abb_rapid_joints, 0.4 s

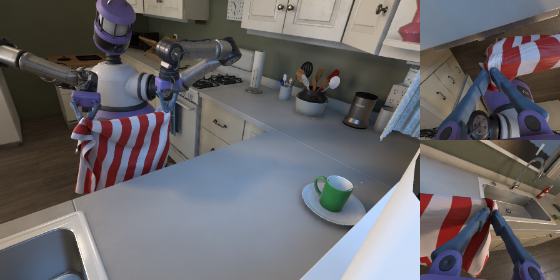R joints 120 7 -101 114 38 -70 -86, 476 118 1138, 85 43 -29, 49 -86 15, 3. L joints 6 125 19 121 138 -92 81, 300 338 1133, -7 -7 -100, 71 -71 0, 2. Torso joints 188. Camera 1100 587 1471, -87 -9 -49, -14 99 7
T_ROB_R: MoveAbsJ [120.3,6.6,-101.1,114.1,37.8,-69.6,-86.0], vmax, fine, tool0;
T_ROB_R: g_MoveTo 3.2;
T_ROB_L: MoveAbsJ [6.5,124.5,19.2,121.3,138.2,-92.5,81.2], vmax, fine, tool0;
T_ROB_L: g_MoveTo 1.9;
Set_torso [188.4];

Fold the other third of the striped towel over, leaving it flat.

T_ROB_R: MoveAbsJ [114.3,-0.3,-106.3,105.3,35.6,-65.2,-88.8], vmax, fine, tool0;
T_ROB_R: g_MoveTo 5.7;
T_ROB_L: MoveAbsJ [2.4,118.1,11.2,122.0,127.2,-87.5,77.8], vmax, fine, tool0;
T_ROB_L: g_MoveTo 0.0;
